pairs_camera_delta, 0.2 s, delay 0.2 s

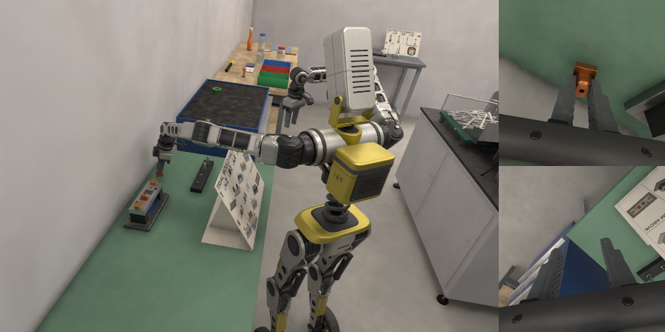R 179 -188 1422, -10 83 55, -64 37 -67, 44. L -404 20 1463, -32 83 46, 32 55 -77, 15. Base. Camera 910, 9 -83 -55

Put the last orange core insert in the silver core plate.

R: position x=+0 y=+0 z=+0 | L: position x=+3 y=-20 z=-14 rotation rx=-0.1 ry=+0.0 rz=-0.1 grip=-15 | base forward=+0 left=+0 turn_left=+0.0
